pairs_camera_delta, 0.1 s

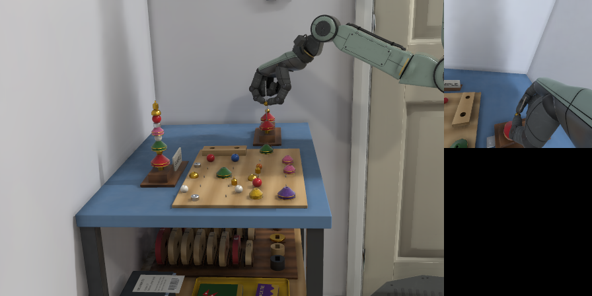R 123 -121 1380, -21 97 7, -76 -21 62, 1, tips 23 40 129, 25 68 131, 8 53 82, -13 49 72. Base. Camera 1155, -4 -96 -29

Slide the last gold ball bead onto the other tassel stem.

position x=+1 y=+29 z=+7 rotation rx=-0.7 ry=-0.2 rz=+0.8 grip=-1 thumb thumb_x=+1 thumb_y=+4 thumb_z=-1 index index_x=+0 index_y=-4 index_z=-2 middle middle_x=+0 middle_y=+0 middle_z=-2 ring ring_x=+0 ring_y=+1 ring_z=-2 | base forward=+0 left=+0 turn_left=+0.0
